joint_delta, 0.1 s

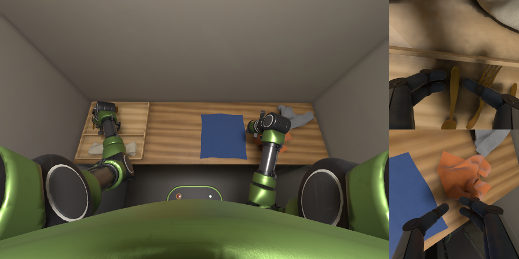R joints 16 -12 117 21 -90 91, 420 -326 124, 13 -38 -92, -35 -88 31, 18, tips 0 -19 145, 12 17 147, -12 17 147. L joints 26 15 66 -39 -68 -104, 500 491 8, 0 -1 -100, -1 100 -1, 27, tips 0 23 130, 12 -22 131, -12 -22 131. Torso joints 794. Base. Head 0 66. Camera 93 1 916, 41 0 -91, 0 -100 0

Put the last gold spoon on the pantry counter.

Rt500500500i500500500m500500500 L500501495499503503501t500500500i500500500m500500500 B500500500 E500500
